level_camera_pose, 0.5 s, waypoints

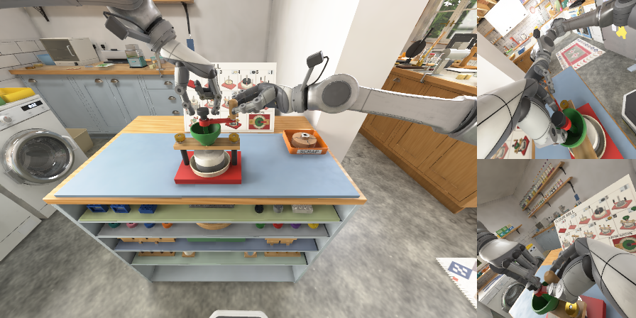R -8 160 415, -92 32 -21, -22 1 98, 17, tips 15 31 134, 26 63 135, 6 64 135, -12 46 60. L -92 161 394, 0 100 -1, -100 -1 -9, 24, tips 14 -23 134, 16 -79 135, 7 -47 80, -11 -44 71. Camera 380, 0 63 77, 100 0 0
R498540354408532479478501598017t500500500i500500500m500500500r500500500 L477540349500600499400499491024t500500500i500500500m500500500r500500500

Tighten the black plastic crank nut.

R498540354408532479478501598002t499525492i497485494m500491496 L477540348500600500445500416024r500500499
